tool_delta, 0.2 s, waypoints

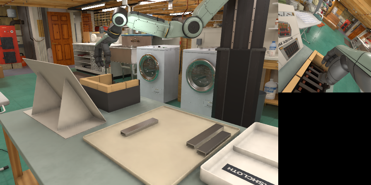R -190 155 1073, -1 100 1, -69 -2 72, 35, tips 20 29 148, 31 83 150, 8 83 150, -13 48 79. Base. Camera 370, 0 28 96, 100 2 0

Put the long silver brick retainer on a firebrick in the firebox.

R497435515501499500501t500499500i500501499m500500500r500500500 B500500500
